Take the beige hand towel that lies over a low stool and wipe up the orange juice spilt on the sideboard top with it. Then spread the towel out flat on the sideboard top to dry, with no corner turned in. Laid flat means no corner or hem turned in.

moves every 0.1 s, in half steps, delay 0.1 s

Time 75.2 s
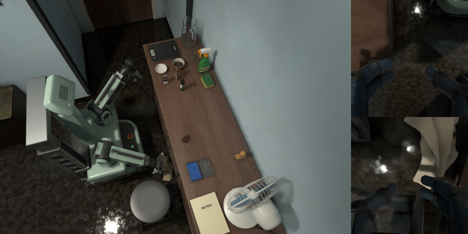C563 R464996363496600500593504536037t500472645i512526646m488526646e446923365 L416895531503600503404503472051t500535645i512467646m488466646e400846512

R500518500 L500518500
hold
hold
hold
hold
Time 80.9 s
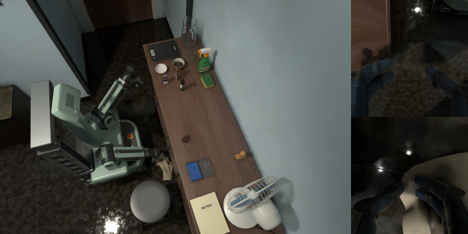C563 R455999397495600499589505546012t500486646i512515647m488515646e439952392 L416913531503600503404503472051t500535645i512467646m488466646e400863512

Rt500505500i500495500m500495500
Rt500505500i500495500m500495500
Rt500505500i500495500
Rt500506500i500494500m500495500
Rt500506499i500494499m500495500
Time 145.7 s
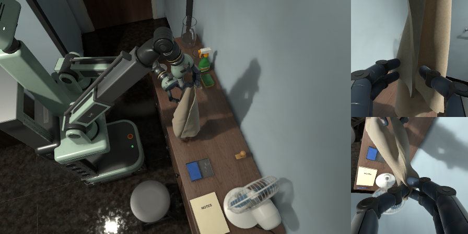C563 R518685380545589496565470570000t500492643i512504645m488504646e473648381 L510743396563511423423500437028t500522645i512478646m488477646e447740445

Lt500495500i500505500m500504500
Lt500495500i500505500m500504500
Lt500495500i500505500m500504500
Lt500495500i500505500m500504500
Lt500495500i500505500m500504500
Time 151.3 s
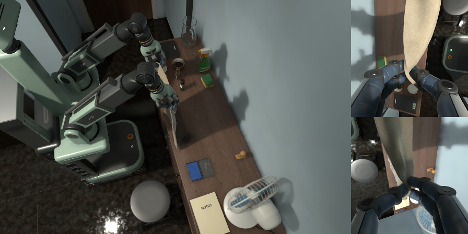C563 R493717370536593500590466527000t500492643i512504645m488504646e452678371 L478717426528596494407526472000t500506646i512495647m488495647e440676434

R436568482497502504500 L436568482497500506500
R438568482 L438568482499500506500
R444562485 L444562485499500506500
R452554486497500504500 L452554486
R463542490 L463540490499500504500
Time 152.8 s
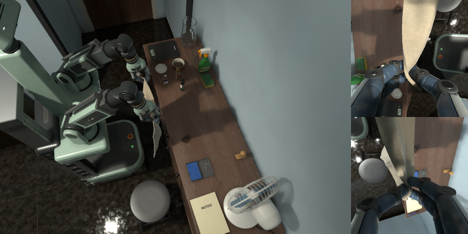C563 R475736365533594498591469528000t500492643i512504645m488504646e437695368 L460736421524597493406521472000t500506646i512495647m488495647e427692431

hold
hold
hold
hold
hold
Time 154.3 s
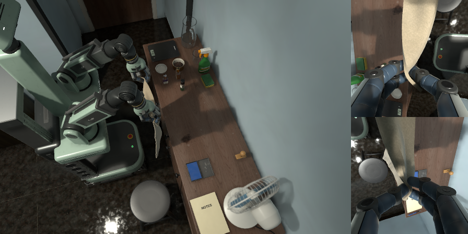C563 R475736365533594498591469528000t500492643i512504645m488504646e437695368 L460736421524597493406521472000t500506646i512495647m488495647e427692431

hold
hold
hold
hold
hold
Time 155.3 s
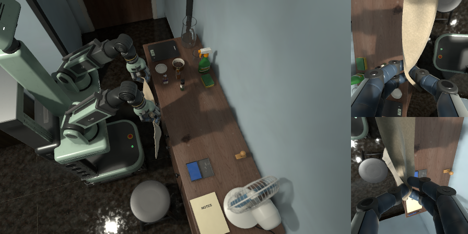C563 R475736365533594498591469528000t500492643i512504645m488504646e437695368 L460736421524597493406521472000t500506646i512495647m488495647e427692431

hold
hold
hold
hold
hold
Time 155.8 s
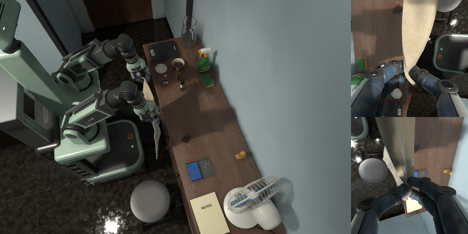C563 R475736365533594498591469528000t500492643i512504645m488504646e437695368 L460736421524597493406521472000t500506646i512495647m488495647e427692431

hold
hold
hold
hold
hold
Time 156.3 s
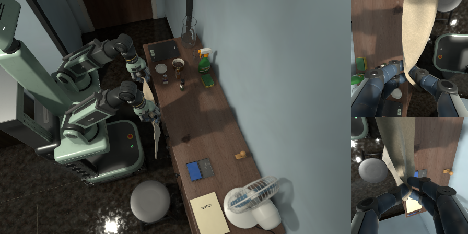C563 R475736365533594498591469528000t500492643i512504645m488504646e437695368 L460736421524597493406521472000t500506646i512495647m488495647e427692431

hold
hold
hold
hold
hold
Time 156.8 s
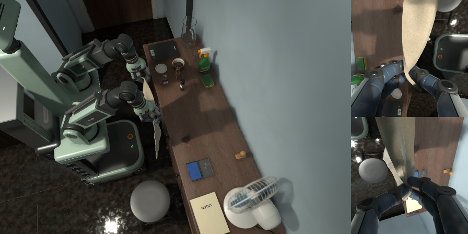C563 R475736365533594498591469528000t500492643i512504645m488504646e437695368 L460736421524597493406521472000t500506646i512495647m488495647e427692431

hold
hold
hold
hold
hold
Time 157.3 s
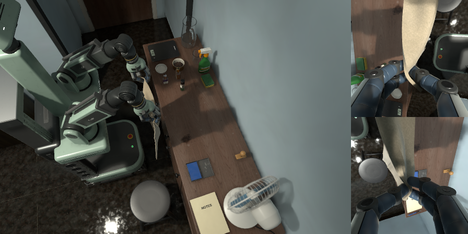C563 R475736365533594498591469528000t500492643i512504645m488504646e437695368 L460736421524597493406521472000t500506646i512495647m488495647e427692431

hold
hold
hold
hold
hold
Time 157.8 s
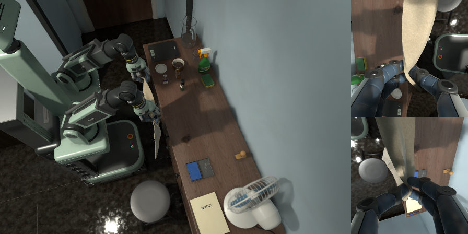C563 R475736365533594498591469528000t500492643i512504645m488504646e437695368 L460736421524597493406521472000t500506646i512495647m488495647e427692431

hold
hold
hold
hold
hold
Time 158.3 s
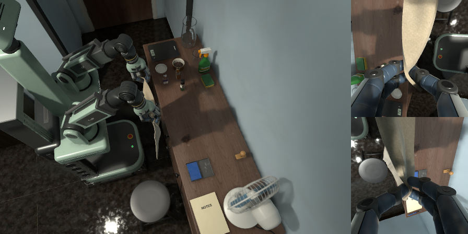C563 R475736365533594498591469528000t500492643i512504645m488504646e437695368 L460736421524597493406521472000t500506646i512495647m488495647e427692431

hold
hold
hold
hold
hold
hold
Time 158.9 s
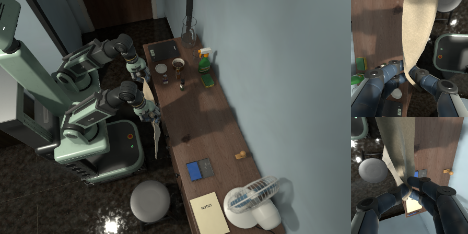C563 R475736365533594498591469528000t500492643i512504645m488504646e437695368 L460736421524597493406521472000t500506646i512495647m488495647e427692431

hold
hold
hold
hold
hold
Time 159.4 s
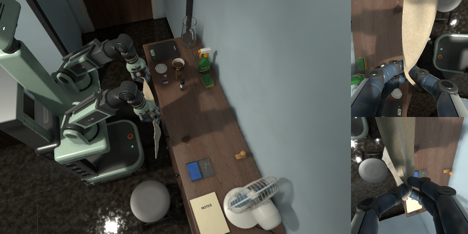C563 R475736365533594498591469528000t500492643i512504645m488504646e437695368 L460736421524597493406521472000t500506646i512495647m488495647e427692431

hold
hold
hold
hold
hold
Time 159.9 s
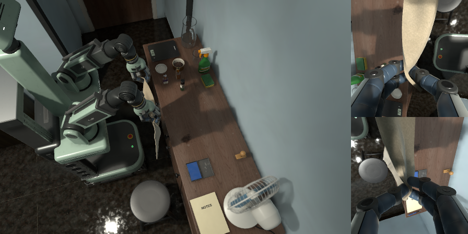C563 R475736365533594498591469528000t500492643i512504645m488504646e437695368 L460736421524597493406521472000t500506646i512495647m488495647e427692431

hold
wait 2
R508506503 L506506503
R515516504 L515516506
R529532509 L529532511
R543544513502500498500 L542546515
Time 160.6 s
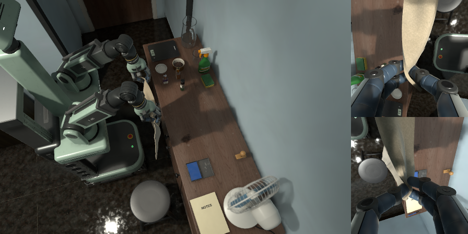C563 R476737366533594498591469528000t500492643i512504645m488504646e438696368 L461737421524597493406521472000t500506646i512495647m488495647e427693431

R558558517 L558560519502500500500
R570566519 L569568523502500498500
R577570522502500500500 L579570527
R583568525 L585568528503500496500
R587564526502500498500 L589562528
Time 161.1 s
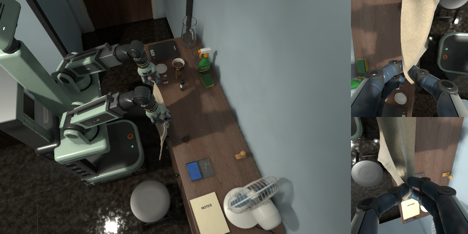C563 R490751369533594499591468527000t500492643i512504645m488504646e450708371 L475751425524597494406522472000t500506646i512495647m488495647e440705434

R589562526 L591560528503500496500
R587562526503500496500 L591560528503500496500
R585562526 L591562528503500496500
R585564526503500496500 L589562528503500494500
R583566525 L588564530
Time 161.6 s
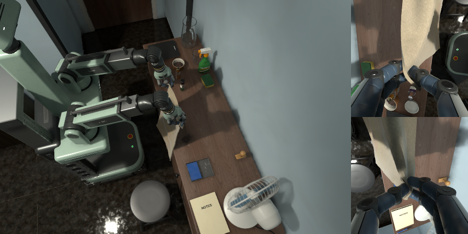C563 R509764374534594500590467527000t500492643i512504645m488504646e466718374 L494764431526597496407524473000t500506646i512495647m488495647e457715438

R581570525503500496500 L585568528501500494500
R579572523503500496500 L585570528501500494500
R577574522503500496500 L581572527501498492500
R577576522503500496500 L581574527501500492500
R575578524501500494500 L579576527502500490500
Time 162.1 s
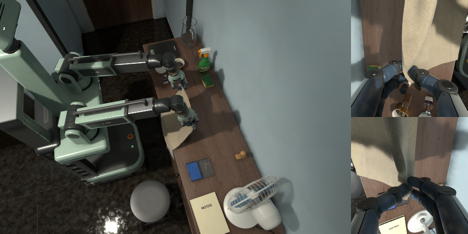C563 R524778378536593502590465527000t500492643i512504645m488504646e478727376 L510778436529596497408527473000t500506646i512495647m488495647e468725441

R575578524501500494500 L577578526502500490500
R574578522501500494500 L575578524502500488500
R574578522503500494500 L575578524502500488500
R574578522503500492500 L575576524500500486500
R575578522501500492500 L575576526500498486500
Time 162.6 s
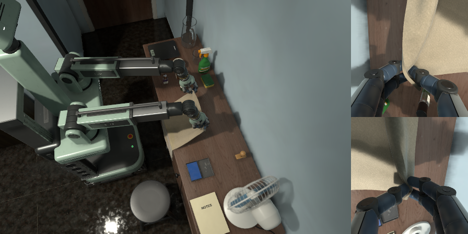C563 R542797383539592503588462527000t500492643i512504645m488504646e495744380 L529796441536593498410534473000t500506646i512495647m488495647e483743445

R575574522501500492500 L573572526501498484500
R574568522501500492500 L573566524501500482500
R572560521502500490500 L571558523501500480500
R572552521502500488500 L569550523501500480500
R570542521502500488500 L567544523501500480500
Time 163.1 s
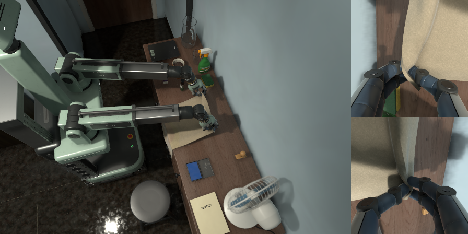C563 R558812387544590504586456526000t500492643i512504645m488504647e507757384 L545811446547588498415545473000t500506646i512495647m488495647e492757449

R568534521504500488500 L566536520501500478500
R564528520504500488500 L562528520502500476500
R560522520502500486500 L558524519502500474500
R556520517502500486500 L556520519502500474500
R552514516502500486500 L552516516502498474500
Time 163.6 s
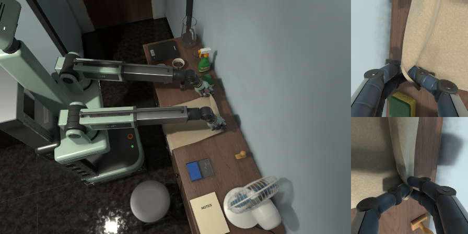C563 R571819391551586505583450526000t500492643i512504645m488504647e515764386 L558817450559581499422557473000t500506646i512495647m488494647e496766451

R546512513502500488500 L544512515502498476500
R539508512502500488500 L537508512501500478500
R529506509502500490500t500532477 L527506510501500482500
R519502507 L519504507500500486500
R510500504501500496500
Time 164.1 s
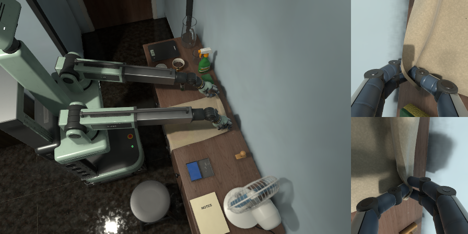C563 R582822394558581506578442525000t500492643i512504645m488504647e521769388 L568820453572569500433570473000t500506645i512495647m488494647e499775453

hold
hold
hold
hold
hold
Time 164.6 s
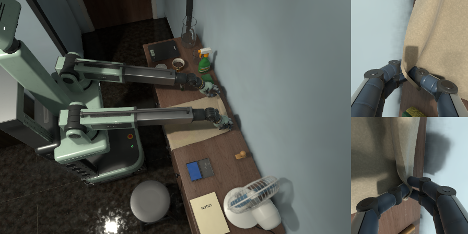C563 R582822394559580506577441525000t500492643i512504645m488504647e521770388 L569820453574567500435571473000t500506645i512495647m488494647e499776453

L498498500
hold
hold
Rt500532478i500473483 Lt500462471i500531480
Rt500517491i500489494m500486492 Lt500473481i500521487m500520488
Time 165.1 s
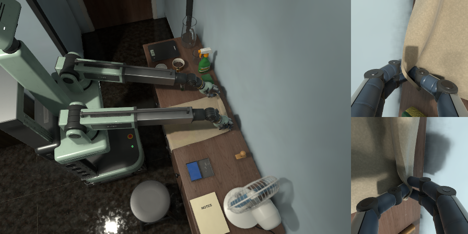C563 R582822394559580506577441525000t500492643i512504645m488504647e521770388 L569821453574567500435571473000t500506645i512495647m488494647e499776453

Rt500478507i500527506m500526505 Lt500501495i500495497m500496497
Rt500445505i500551505m500557502 Lt500524500i500475500m500476500
Rt500440501i500561499m500558500 Lt500529501i500471501m500471501
Rt500456495m500544494 Lt500527502i500474501m500474501
Rt500474494i500521495m500520495 Lt500512500i500488500m500488500
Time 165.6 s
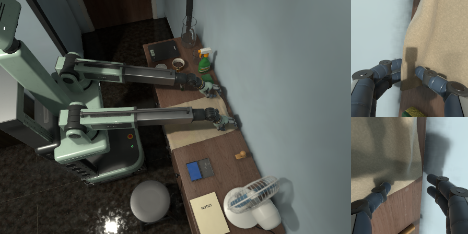C563 R583821394560580506577441525077t500454650i512547652m488548652e522769388 L569820453574567500435571473029t500523645i512477647m488477646e499776453

Rt500478494 Lt500503500i500497500m500497500
Rt500479493 Lt500499500m500501500
Rt500478493 Li500501500
Rt500477493
Rt500480494
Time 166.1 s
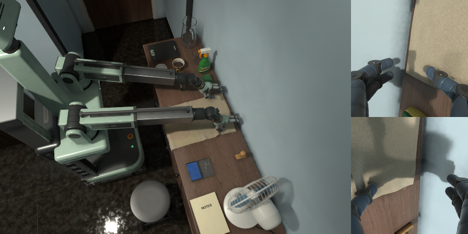C563 R583820394559580506577441525114t500437645i512567647m488567647e522768388 L569820453574567500435571473051t500535645i512466647m488466646e499776453

hold
hold
Rt500485495
R498516500 L502498500
R500514500t500486496 L504496501
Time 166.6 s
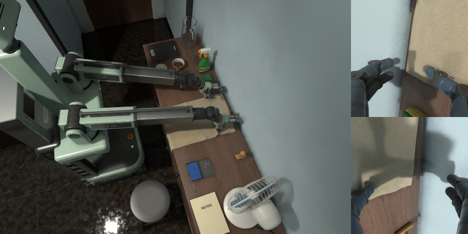C563 R583819394559581506577442525117t500434645i512567647m488567647e522768388 L568820453574567500435571473051t500535645i512467647m488467646e499776453

R502512502 L506494501
R502510502503500496500 L506492501500500498500
R502506502 L506490503
R502502502t500489497 L506486503
R504494503501500496500t500490497 L506480503500500498500
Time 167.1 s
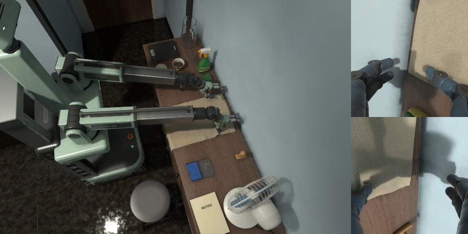C563 R584819395559580506577441525120t500430645i512567647m488567647e523767388 L569819453575566500436572473051t500535645i512467647m488467646e499775453

R504484503501500494500t500492498 L506472501
R500468500501500496500 L502460500500500500500
R496454499500500500500t500499500 L498448500500500502500
R494458501498496502500t500505502 L490448500
R491472505496492501500t500508503 L479452503500500502500
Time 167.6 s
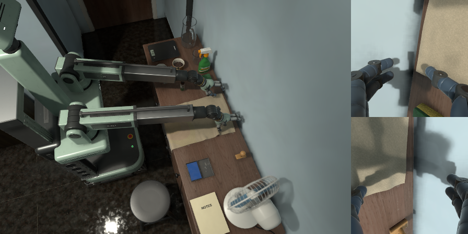C563 R584814395560580506576440525126t500423643i512567647m488567647e522764388 L570812453575567500436572473051t500535645i512467647m488467646e500770454

R488486510491482503500t500508502 L465444507
R485490516488474502500 L448430510500500502500
R481490519483466503500 L429420515499500506500
R478488521481462503500 L412424519500500512500
R477488521481458503500 L397440522499500520500
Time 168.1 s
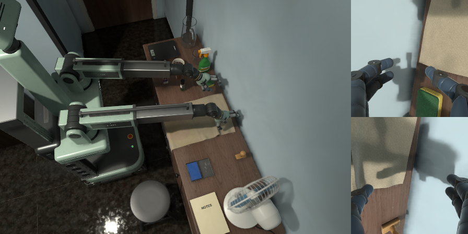C563 R581811398557582510571445545119t500432645i512567647m488567647e521760389 L559797456572569500433570473051t500535645i512467647m488467646e489755456

R478488523479458503500 L387458525500500528500
R478490523479458503500 L379472525499500534500
R478490523479458503500 L375478525500500536500
R477490521481460503500 L372480526500500538500
R477488521481460503500 L372482526500500538500
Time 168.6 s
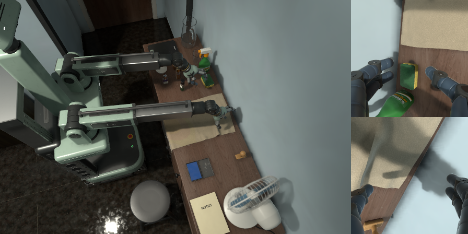C563 R576809403551585514554455571119t500432645i512567647m488567647e520756391 L533791461555583500419553473051t500534645i512467647m488467646e475742460

R478492523481460503500 L372482526500500538500
R478498523481458503500 L372484526500500538500
R478508523479458503500 L372484526500500540500
R478516523479458503500 L372484526500500540500
R478522523479458503500 L372484526500500540500
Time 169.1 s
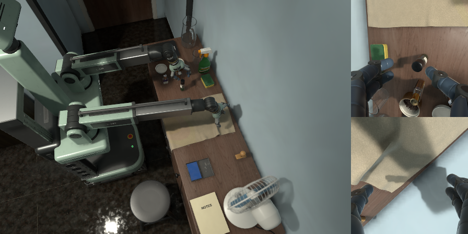C563 R572810407545588516530468590119t500432645i512567647m488567647e519755394 L506788467530595500408529473051t500534645i512467647m488467646e463734465

R478524523481460503500 L374484527500500538500
R478524523481460503500 L378484527500500538500
R476524523481460503500 L387486525500500536500
R478524523479458503500 L408488520499500530500
R478524523479458503500 L433492514501500522500
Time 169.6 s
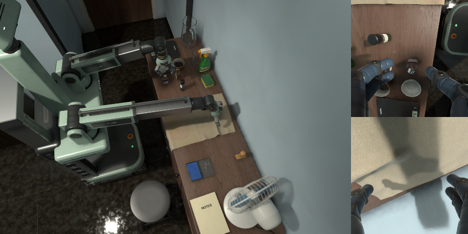C563 R567814412538591516505480598119t500432645i512567647m488567647e519758397 L483786472508600500404507474051t500534645i512467647m488467646e455730468

R478526523479460503500 L462494508
R478526521481462503500
R481526517483468503500 L494498501
R486526514488474502500
R490526511492484501500
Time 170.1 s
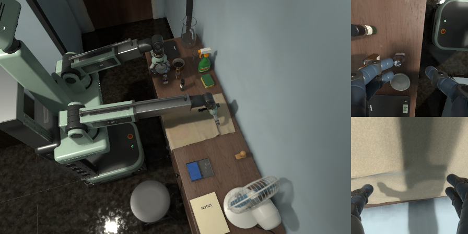C563 R563820416532594513478494597119t500432645i512567647m488567647e519761403 L476785474500600500404500473051t500534645i512467647m488467646e452729470

R495526505
R498522502
R500516500500498500500
R500508500
hold
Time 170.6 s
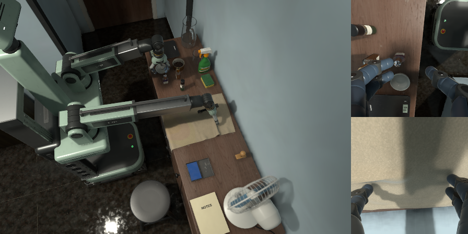C563 R562825417531594512473497596119t500432645i512567647m488567647e519765404 L476785474500600500404500473051t500534645i512467647m488467646e452730470

hold
hold
R502498500503500494500
R508498499504502488500
R516498499510502477500
R522498499511502469500
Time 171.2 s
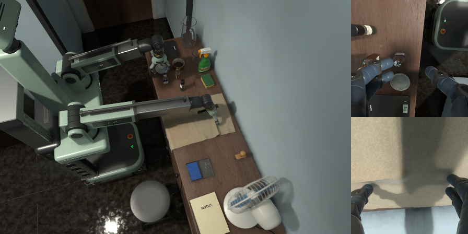C563 R564825417537592514473496596119t500432645i512567647m488567647e517767403 L476785474500600500404500474051t500534645i512467647m488467646e452730470

R524500500514502466500
R524502500514502466500
R522508501511502471500
R516516501507500481500
R512518502
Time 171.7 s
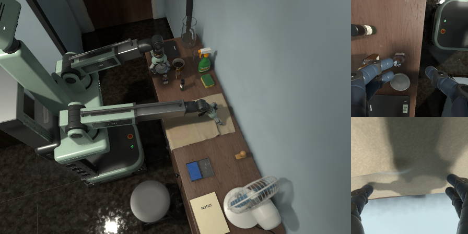C563 R569826417555581520473494596119t500432645i512567647m488567647e511772400 L476785473500600500404500473051t500534645i512467647m488467646e452730470

R510516502
R512510504500500498500
R514506504
R519506507
R525504508
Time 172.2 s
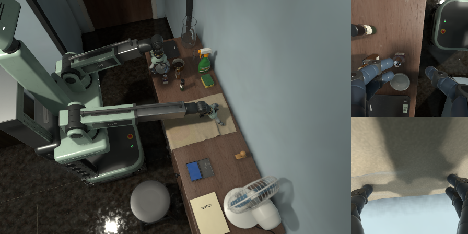C563 R572828418557579521473494596120t500431645i512568646m488567647e513776400 L476785473500600500404500474051t500534645i512467647m488467646e452730470

R527504508t500501501
R527504508
R523504508i500499500
R517504507
hold
